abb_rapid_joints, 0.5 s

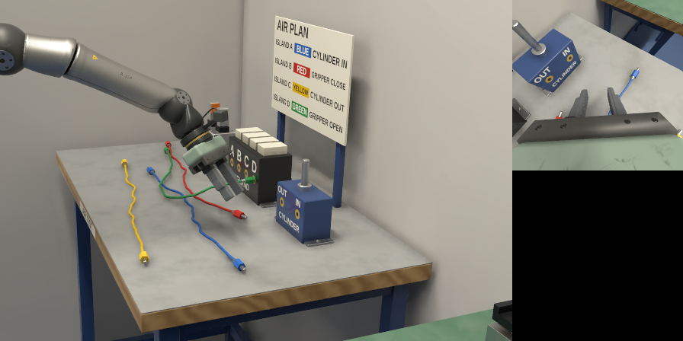R joints 29 46 26 75 -66 44 76, 741 -255 112, 42 -50 -76, -75 -66 1, 36. Torso joints 482. Camera 215 -1572 626, 38 87 -31, 92 -39 3
MoveAbsJ [28.9,46.3,26.4,75.0,-66.4,44.3,76.4], vmax, fine, tool0;
g_MoveTo 36.3;
Set_torso [482.1];

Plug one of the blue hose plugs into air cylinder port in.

MoveAbsJ [30.7,50.3,21.4,69.3,-65.4,51.2,86.6], vmax, fine, tool0;
